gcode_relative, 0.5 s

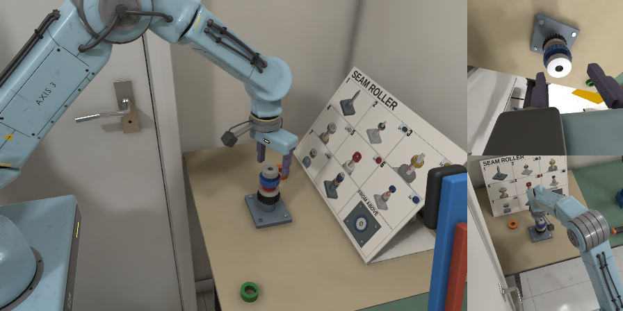R 616 142 154, 0 0 -100, 51 -86 0, 60. Base. Camera 384 -504 668, 20 78 -60, 97 -24 0

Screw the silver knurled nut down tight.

G91 G1 X-6.0 Y-4.7 Z-0.1 A-0.1 B0.0 C20.6 S49.6
